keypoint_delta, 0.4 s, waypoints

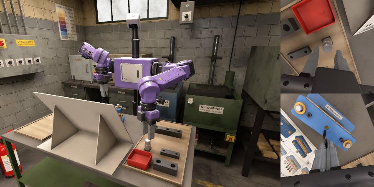R -206 257 796, 1 100 -2, 72 0 69, 5. L 32 364 558, 0 100 0, -55 0 83, 37. Base. Camera 453, 0 30 95, 100 1 0

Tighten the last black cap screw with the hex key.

R544501503513501500492501503 L500500500 B500500500
